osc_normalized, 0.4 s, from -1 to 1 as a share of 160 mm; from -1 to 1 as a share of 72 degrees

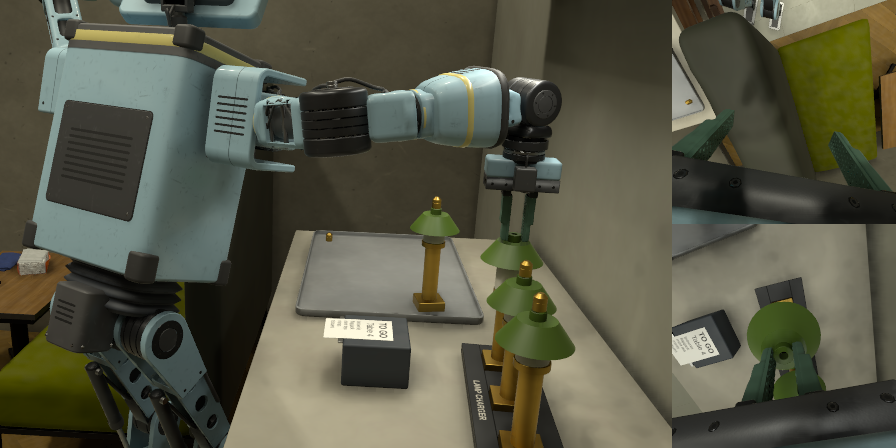R 85 -724 1075, 0 0 -100, 44 -90 0, 21. L 353 249 1213, 0 0 -100, 0 100 0, 110. Base. Camera -955 -1035 1382, 81 51 -28, 54 -84 4

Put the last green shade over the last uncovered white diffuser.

[0.001, 0.002, -0.037, 0.000, 0.000, 0.000, 0.72, 0.000, 0.000, 0.000, 0.000, 0.000, 0.000, -1.00, 0.000, 0.000, 0.000]
